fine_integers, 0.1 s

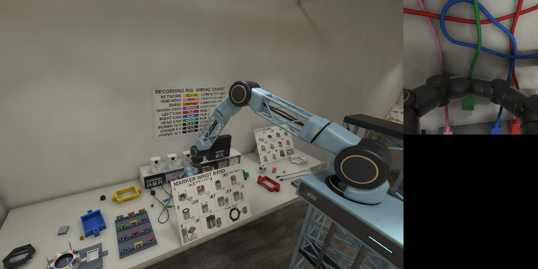R 365 -712 812, 16 -11 -98, 99 3 16, 0, tips 0 -12 158, 30 95 176, 0 7 161, -30 95 176. Base. Camera 783 259 1636, -41 -82 -39, -90 43 5
36528,-71222,81163,20624,21121,536,0,0,-1239,15837,3034,9523,17602,0,744,16063,-3034,9540,17620,0,0,0

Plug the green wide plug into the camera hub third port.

36500,-71226,81185,20615,21126,523,874,0,-1943,15780,3034,11523,16475,0,1596,16004,-3034,11670,16400,3,0,2
